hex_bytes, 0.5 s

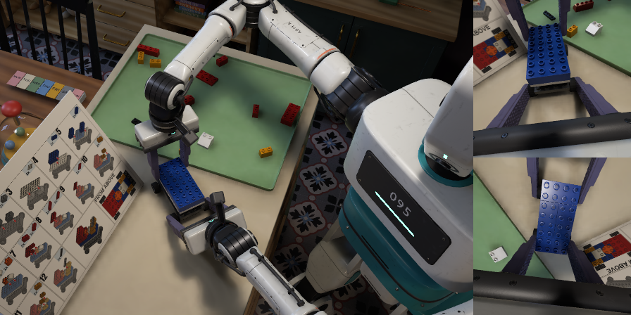R -99 1033 714, 0 100 0, -86 0 -50, 63. L -48 1090 627, -39 64 66, 86 0 51, 89. Base. Camera 1110, 4 81 59, 100 -5 0

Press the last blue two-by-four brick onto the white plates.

8008008007FD7FF8006AD80080080080080080060A800800800
